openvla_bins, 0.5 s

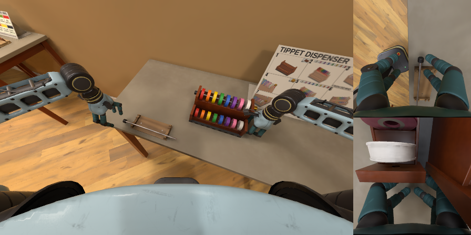R 362 58 583, -5 51 86, 32 -81 50, 18, tips 19 -18 130, 19 16 130, -19 11 128, -19 -11 129. L -291 0 535, 1 53 85, 35 -80 49, 52, tips 19 34 131, 19 -34 131, -19 -34 131, -19 34 131. Base. Head 0 58. Camera 541, 0 -53 -85

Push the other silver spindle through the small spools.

143 142 118 128 128 128 7 128 128 128 128 128 128 128 128 128 128 128 128 128 128 128 128 128 128 120 128 128 128 128 128 128 128 128 128 128 128 128 128 128 128 128 128
